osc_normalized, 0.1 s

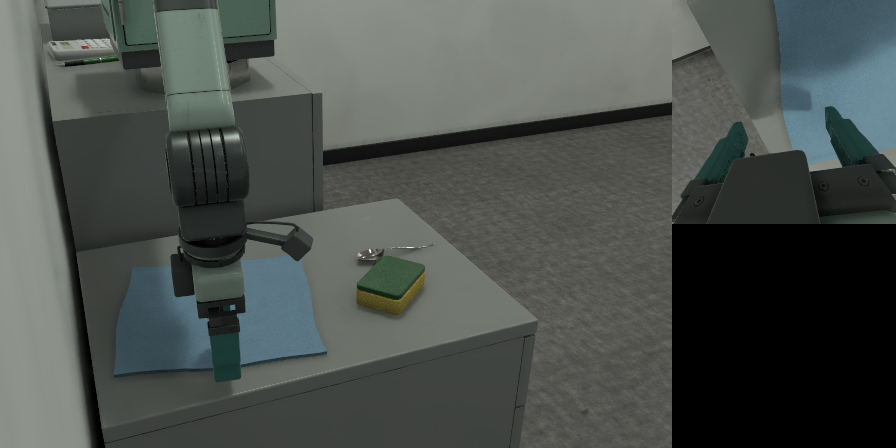R 557 -93 50, -14 3 -99, -98 14 14, 94. Camera 1231 -220 524, -83 33 -44, 37 93 0

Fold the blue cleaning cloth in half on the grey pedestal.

[-0.010, -0.002, -0.017, -0.005, -0.002, -0.022, -1.00]
